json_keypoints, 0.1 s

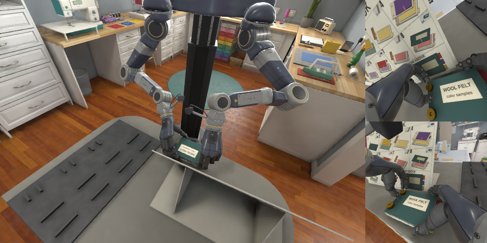R 435 -27 26, 22 66 -72, 97 -25 7, 96, tips 19 -8 124, 21 112 120, 2 102 124, -13 114 117, -28 111 98. L 499 66 42, 0 0 -100, -100 3 0, 33, tips 14 -23 124, 23 -71 125, 6 -71 125, -10 -40 66, -22 -38 60. Base. Camera 883 -4 597, -73 -5 -69, -13 99 7
{"right": {"points": [408.6, -106.7, 112.0, 379.2, -13.1, 21.7, 491.3, -41.8, 30.0], "thumb": [19.1, -8.5, 123.7], "index": [20.8, 112.4, 120.3], "middle": [2.0, 101.7, 123.8], "ring": [-12.6, 114.1, 117.5], "little": [-28.5, 111.1, 97.5]}, "left": {"points": [499.2, 66.8, 161.9, 472.9, 67.2, 41.9, 526.0, 65.4, 42.0], "thumb": [13.7, -22.9, 124.3], "index": [23.3, -70.7, 125.5], "middle": [6.1, -71.4, 125.4], "ring": [-9.6, -39.7, 66.4], "little": [-21.9, -38.5, 59.7]}, "base": [0.0, 0.0, 0.000]}

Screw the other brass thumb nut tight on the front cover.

{"right": {"points": [408.6, -106.8, 112.2, 384.1, -14.5, 22.3, 486.5, -40.6, 30.0], "thumb": [17.9, 0.3, 125.5], "index": [20.7, 113.1, 119.7], "middle": [3.1, 92.5, 124.7], "ring": [-12.4, 114.2, 118.1], "little": [-28.4, 111.2, 98.0]}, "left": {"points": [499.2, 66.2, 161.4, 475.7, 66.6, 41.3, 523.5, 65.0, 41.5], "thumb": [14.7, -27.9, 124.3], "index": [23.3, -66.7, 125.5], "middle": [6.1, -67.5, 125.4], "ring": [-9.7, -39.9, 65.7], "little": [-21.2, -38.5, 58.9]}, "base": [0.0, -0.2, 0.000]}
